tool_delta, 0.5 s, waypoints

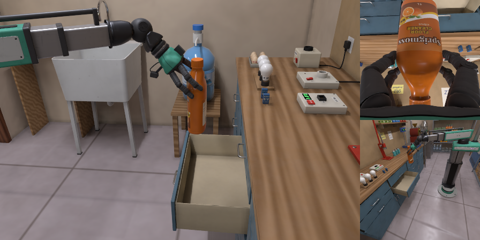R 42 348 896, 69 72 -10, 14 0 99, 87, tips 19 -52 146, 18 51 146, -18 46 147, -18 -47 147. Camera 1421, -2 47 88, 100 3 0

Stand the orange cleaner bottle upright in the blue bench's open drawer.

R525503475499500500485t499532496i501454491m501458490r501544490
